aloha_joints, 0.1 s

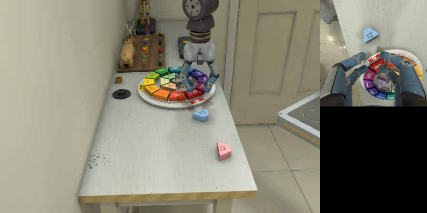R joints -16 42 122 -2 15 -34, 660 128 85, 1 -1 -100, 61 79 0, 32, tips 18 -25 147, 18 23 146, -18 20 146, -18 -23 146. Torso joints 520. Base. Camera 14 685 550, 71 -45 -54, -56 -83 -5
[-0.286, 0.740, 2.122, -0.032, 0.270, -0.595, 0.25, 0.018, -0.025, 0.147, 0.018, 0.023, 0.146, -0.018, 0.020, 0.146, -0.018, -0.023, 0.146, 0.520, 0.000, 0.000, 0.000]

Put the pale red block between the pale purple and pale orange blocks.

[-0.359, 0.708, 2.232, -0.010, 0.197, -0.552, 0.25, 0.018, -0.026, 0.147, 0.018, 0.023, 0.146, -0.018, 0.020, 0.146, -0.018, -0.023, 0.146, 0.520, 0.000, 0.000, 0.000]
